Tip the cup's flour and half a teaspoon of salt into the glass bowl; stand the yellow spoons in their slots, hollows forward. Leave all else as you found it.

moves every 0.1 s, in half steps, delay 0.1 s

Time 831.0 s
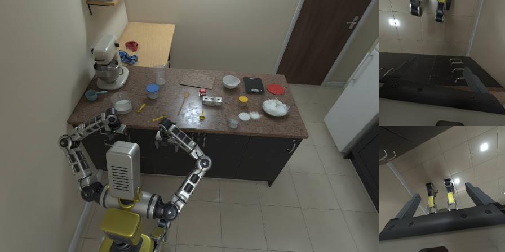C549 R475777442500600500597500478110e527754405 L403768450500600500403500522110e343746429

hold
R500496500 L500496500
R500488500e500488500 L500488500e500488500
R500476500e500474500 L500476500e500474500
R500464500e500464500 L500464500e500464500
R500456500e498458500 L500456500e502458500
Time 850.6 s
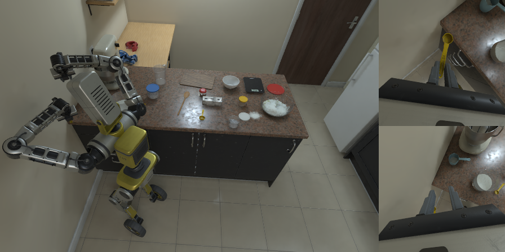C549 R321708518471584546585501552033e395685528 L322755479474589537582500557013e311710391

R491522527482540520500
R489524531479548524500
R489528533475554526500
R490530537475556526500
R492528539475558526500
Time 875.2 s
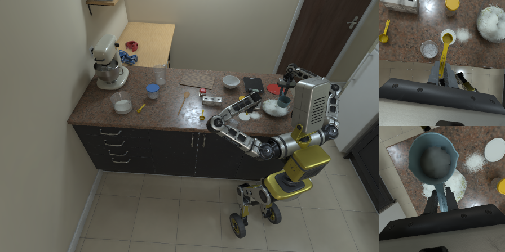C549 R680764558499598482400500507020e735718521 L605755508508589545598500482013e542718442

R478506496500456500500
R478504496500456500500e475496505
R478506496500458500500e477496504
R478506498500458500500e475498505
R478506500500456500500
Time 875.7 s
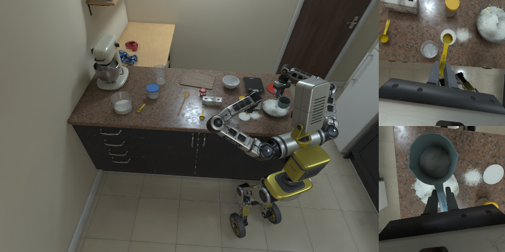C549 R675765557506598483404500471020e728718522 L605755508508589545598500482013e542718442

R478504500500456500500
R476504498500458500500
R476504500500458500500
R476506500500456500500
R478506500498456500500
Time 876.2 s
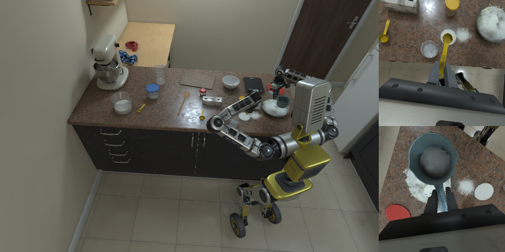C549 R668767557512598488427501432020e721719524 L605755508508589545598500482013e542718442

R478506502500458500500
R476506501500458502500
R474506501500456500500
R474506501500456500500
R474506501500456500500
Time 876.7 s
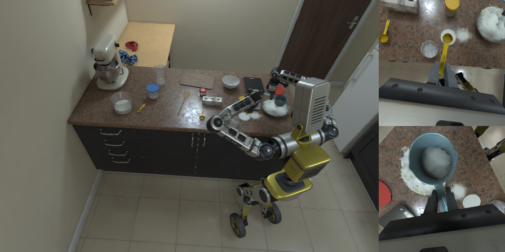C549 R662768557516598493460500408020e715720525 L605755508508589545598500482013e542718442

R474506501500458500500
R474506501500458500500
R474506501500456500500
R474504501500456500500
R474504503500458500500
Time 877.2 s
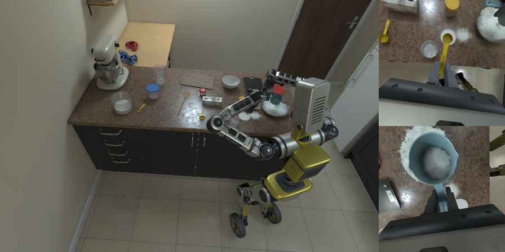C549 R655770558518598500500500400020e709721525 L605755508508589545598500482013e542718442

R476504501500464500500
R482504502500472500500
R490502501500484500500
hold
hold
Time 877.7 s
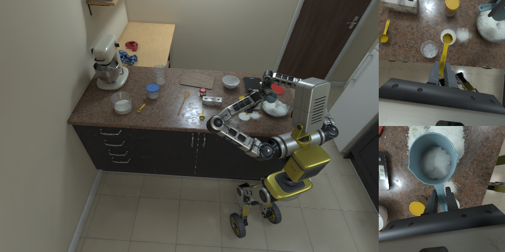C549 R649771558517598505529500404020e705722525 L605755508508589545598500482013e542718442

hold
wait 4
R487482493494500519500
R475468487488500539500e542496500
R477462488485500547500
R487462493485500549500
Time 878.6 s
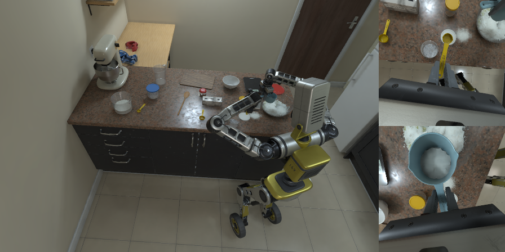C549 R647768557503600501529500404019e710722525 L605755508508589545598500482013e542718442

R498466498485500551500
R508468501485500551500
R516470504485500551500
R519472506485500551500
R525476507485500549500
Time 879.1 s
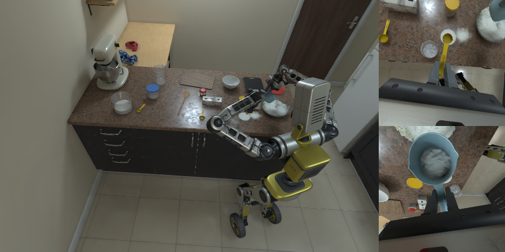C549 R647759556457590487529500404019e729728525 L605755508508589545598500482013e542718442

R527478509485500549500
R529482509485500547500
R531486509485500545500
R531488509488500541500
R531490509488500539500
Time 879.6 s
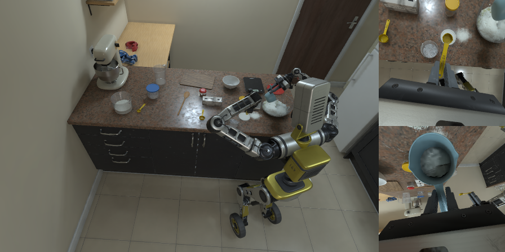C549 R654753559423560477529500404019e744741522 L605755508508589545598500482013e542718442

R529492509488500535500
R527494509491500533500
R525496509491500531500
R525496509491498529500e513520489
R527496509491498529500
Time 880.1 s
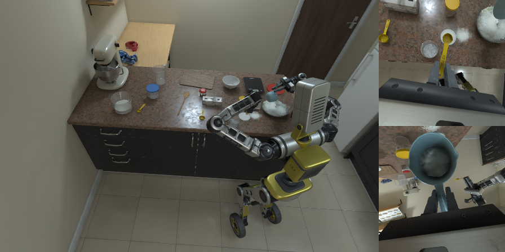C549 R661751561409532473529500404019e751751518 L605755508508589545598500482013e542718442

R529496509491500529500
R531496507491500531500
R533494507491500531500
R533494509491500529500
R533494511491500529500
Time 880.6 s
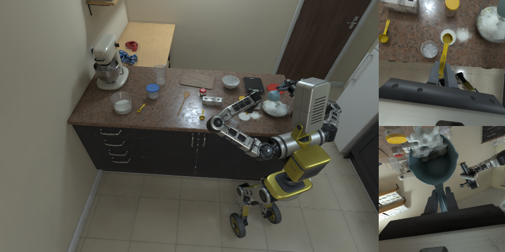C549 R670750563404500471529500404019e754757515 L605755508508589545598500482013e542718442

R533496511491500531500
R533496509491500531500
R531496509491498529500
R531496509491498529500
R531500509491500531500
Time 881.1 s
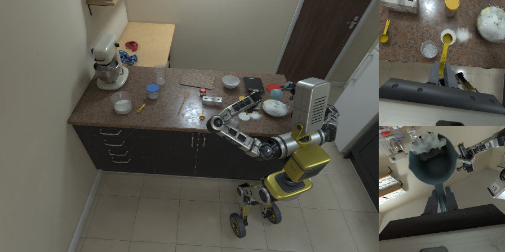C549 R679749566408472472529500404019e753764513 L605755508508589545598500482013e542718442

R531500509491500531500
R531500509491500529500
R527502509491500527500
R517502506494500517500
hold
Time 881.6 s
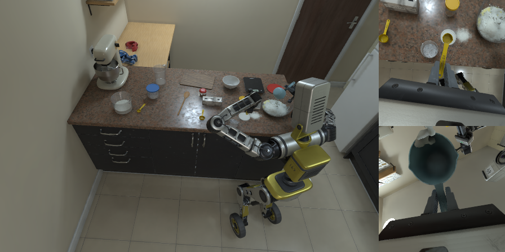C549 R688749569420446476529500404019e750772513 L605755508508589545598500482013e542718442

hold
hold
hold
R496500500
R485498494503500486500
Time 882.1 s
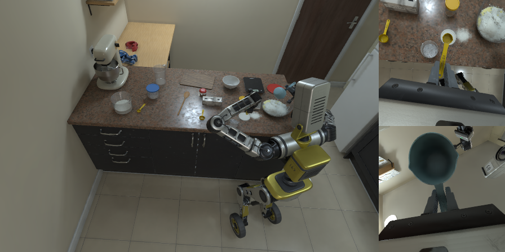C549 R688749569421443476529500404019e749772513 L605755508508589545598500482013e542718442

R469498491509500473500
R457496485512500459500
R446500482515500449500
R440504482518500444500e517444506
R438508481518500442500
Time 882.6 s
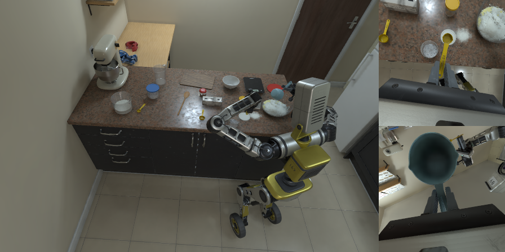C549 R679749566409470472529500404019e753766513 L605755508508589545598500482013e542718442

R438510481518500442500
R438510481518500442500
R440510482518502440500
R446510482518502440500
R451510485518500440500
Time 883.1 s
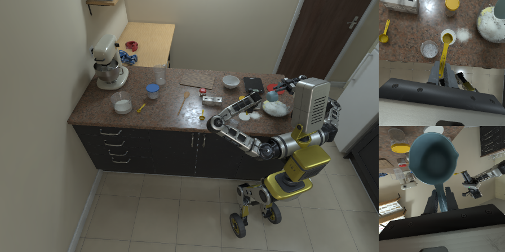C549 R662751561408526472529500404019e752751517 L605755508508589545598500482013e542718442

R455512487518500442500
R461516488518500446500e450436521
R467518491515500451500e448442517
R475514493512500461500e452458513
R483510494509500471500
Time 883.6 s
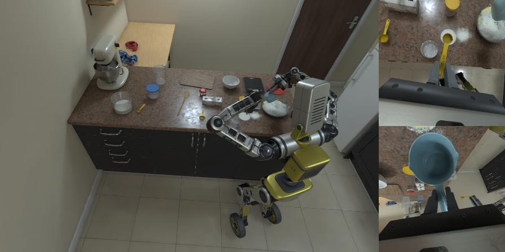C549 R651755558434573480530500404019e739735523 L605755508508589545598500482013e542718442

R492506497506500483500
hold
R500500500
hold
hold
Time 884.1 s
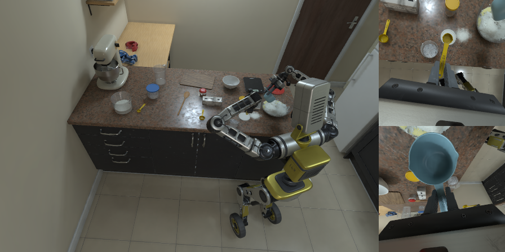C549 R649756557446582484529500404019e734731524 L605755508508589545598500482013e542718442

hold
R498500498
hold
hold
hold
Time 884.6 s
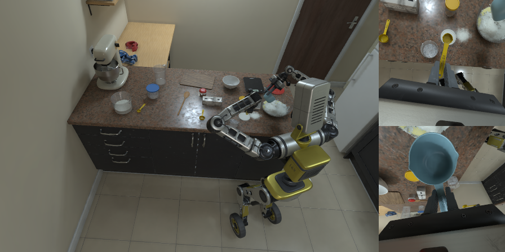C549 R648757557445582483530500404019e734731525 L605755508508589545598500482013e542718442

L493504509493490491500
L488510517486480482500
L483516524479470474500
L479518528475464471500
L477518528471460471500
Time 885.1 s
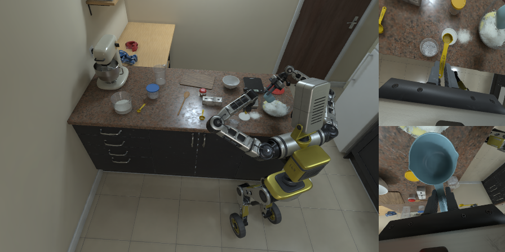C549 R648757557445582483530500404019e734731525 L602757511513592537599488496013e542720444

L477518526467458470500
R500500500 L477518526465456472500e508506523
L477518528464456474500e509506525
L477516526462456478500e513506530
L477516526460456480500e517508534
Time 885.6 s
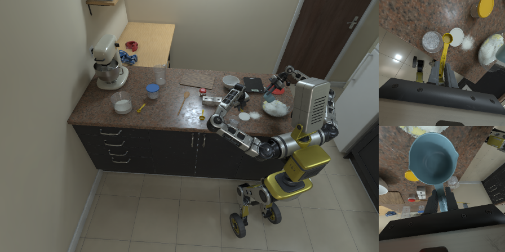C549 R648756557445582483530500404019e734731525 L596762518528595516585468541013e543723450

R500500500 L479516526459456484500e520508538
L479516524459458486500e522508540
L480516522459462488500e524510541
L480514520461464490500e526508541
L484512518466470494500
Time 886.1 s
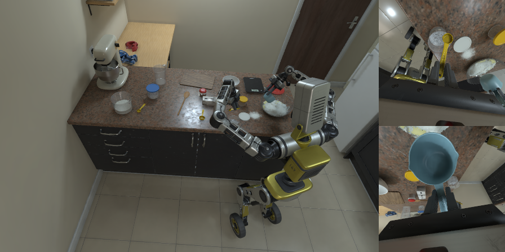C549 R648757557445582483530500404019e734731524 L590766525541591493556481580013e549726460

L488508515474478497500
L493506509482486498500
L495504506490492499500
L496502504494494499500
L498502502496496500500
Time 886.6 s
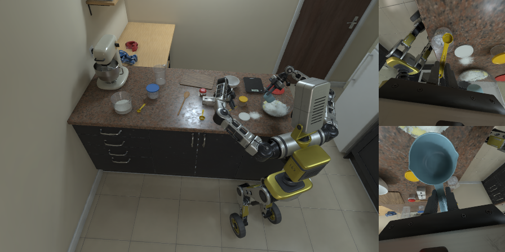C549 R648757557445582483530500404019e734731525 L587768528546587482539498592013e554728467

L500502502498498500500
L500500500
hold
L498500500500500500500
L500500500
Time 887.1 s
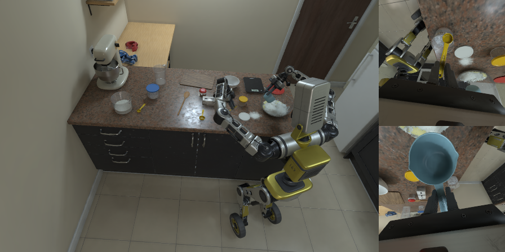C549 R648757557445582483530500404019e734731525 L587768528547586481538500593013e555728468

L506502499498500498500
L530506487497500492500
L553512473494500483500
L566516465492500479500
L566520467490500477500e485522488
